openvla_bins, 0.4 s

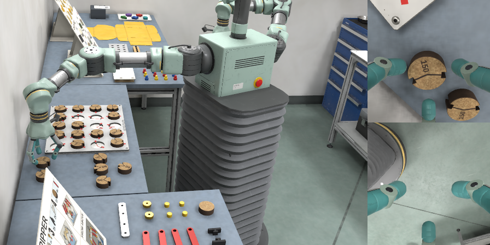R 183 -360 2297, -8 88 47, 67 -30 68, 59, tips 0 -38 147, 33 19 147, -33 19 146. L -505 120 1585, -7 88 47, 99 2 13, 59, tips 0 37 146, 32 -19 146, -32 -19 146. Base. Camera 932, 8 -88 -47

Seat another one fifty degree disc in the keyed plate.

128 128 128 128 128 128 106 128 128 128 128 128 128 128 128 128 127 137 134 128 128 128 106 128 128 128 128 128 128 128 128 128 128 128 128
